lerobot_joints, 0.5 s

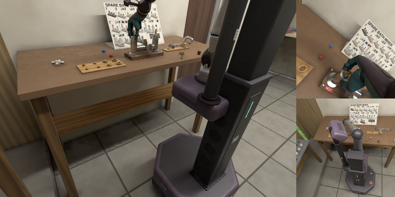R joints 6 1 39 108 -29 43 49, 457 197 958, 1 0 -100, 100 0 1, 28, tips 14 24 125, 24 67 125, 6 67 125, -10 43 56, -22 42 51. Torso joints 511. Base. Camera -363 669 1151, 69 -50 -53, -56 -83 5
{"j1.pos": 6.5, "j2.pos": 0.6, "j3.pos": 39.4, "j4.pos": 107.9, "j5.pos": -29.3, "j6.pos": 42.8, "j7.pos": 49.3, "grip.pos": 30, "thumb_x.pos": 14.4, "thumb_y.pos": 23.8, "thumb_z.pos": 124.5, "index_x.pos": 23.8, "index_y.pos": 67.3, "index_z.pos": 125.5, "middle_x.pos": 5.9, "middle_y.pos": 67.2, "middle_z.pos": 125.0, "ring_x.pos": -10.0, "ring_y.pos": 43.0, "ring_z.pos": 56.0, "little_x.pos": -21.8, "little_y.pos": 41.7, "little_z.pos": 50.8, "t1.pos": 511.4, "forward.pos": 0.0, "left.pos": 0.0, "turn_left.pos": 0.0}

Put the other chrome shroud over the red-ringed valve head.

{"j1.pos": 6.5, "j2.pos": 0.5, "j3.pos": 39.4, "j4.pos": 107.9, "j5.pos": -29.4, "j6.pos": 42.9, "j7.pos": 49.3, "grip.pos": 48, "thumb_x.pos": 14.4, "thumb_y.pos": 16.4, "thumb_z.pos": 124.5, "index_x.pos": 23.2, "index_y.pos": 77.2, "index_z.pos": 125.4, "middle_x.pos": 5.9, "middle_y.pos": 76.8, "middle_z.pos": 125.0, "ring_x.pos": -10.0, "ring_y.pos": 42.5, "ring_z.pos": 59.5, "little_x.pos": -21.3, "little_y.pos": 40.2, "little_z.pos": 53.8, "t1.pos": 511.2, "forward.pos": 0.0, "left.pos": 0.0, "turn_left.pos": 0.0}
